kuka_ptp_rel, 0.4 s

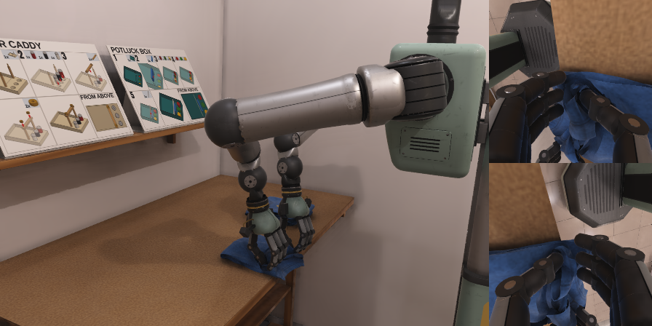R joints 77 24 -108 103 -65 -4 -6, 386 -50 836, -20 13 -97, -97 11 21, 13, tips 0 -17 145, 23 14 147, 0 13 146, -23 14 146. L joints 77 25 -107 98 -70 -1 -27, 409 86 836, -23 -7 -97, 96 -15 -21, 17, tips 0 20 145, 23 -14 147, 0 -15 146, -23 -14 147. Torso joints 808. Base. Camera -44 1119 1363, 45 -86 -22, -88 -47 4

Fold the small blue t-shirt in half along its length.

R: PTP_REL {A1 -0.30, A2 0.20, A3 0.11, A4 1.00, A5 -0.07, A6 -0.13, A7 0.70}
R: GRIP(21.9)
R: SET_thumb({thumb_x 0.0, thumb_y -2.5, thumb_z -0.5})
R: SET_index({index_x 0.0, index_y 3.8, index_z -0.1})
R: SET_middle({middle_x 0.0, middle_y 3.5, middle_z -0.3})
R: SET_ring({ring_x 0.0, ring_y 3.9, ring_z 0.0})
L: PTP_REL {A1 -0.19, A2 0.55, A3 0.06, A4 1.54, A5 -0.18, A6 -0.45, A7 0.92}
L: GRIP(31.3)
L: SET_thumb({thumb_x 0.0, thumb_y 5.3, thumb_z 0.1})
L: SET_index({index_x 0.0, index_y -5.0, index_z 0.0})
L: SET_middle({middle_x 0.0, middle_y -4.9, middle_z 0.0})
L: SET_ring({ring_x 0.0, ring_y -5.1, ring_z 0.0})
